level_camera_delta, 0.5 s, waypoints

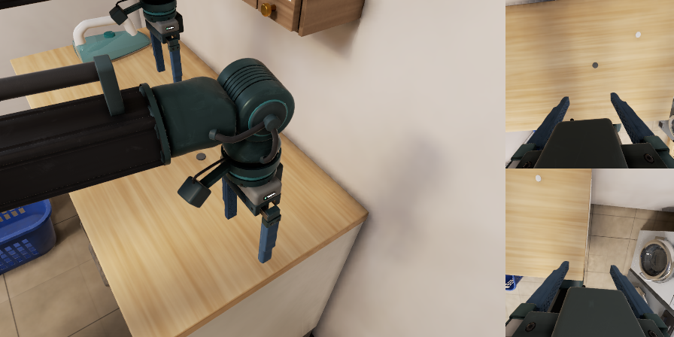R 9 456 302, 0 100 0, 57 0 -82, 80. L -172 456 716, 0 100 0, 57 0 -82, 80. Camera 717, 3 73 69, 100 -4 0

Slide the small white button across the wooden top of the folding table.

R499500536502500497470 L501499501505500493500
